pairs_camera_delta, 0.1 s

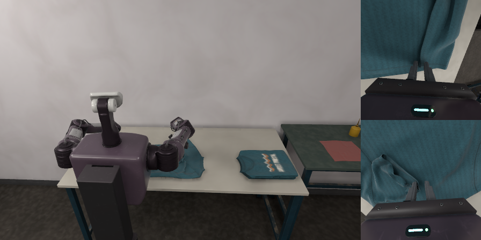R 13 261 1720, 2 88 47, 32 -46 83, 20. L -471 317 1666, 0 98 21, -8 21 -97, 16. Base. Camera 1123, -3 -87 -50

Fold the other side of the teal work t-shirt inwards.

R: position x=+1 y=-13 z=+2 rotation rx=+1.0 ry=+0.2 rz=+0.0 | L: position x=+2 y=-13 z=+13 rotation rx=+7.4 ry=+0.1 rz=-0.5 | base forward=+0 left=+0 turn_left=+0.0
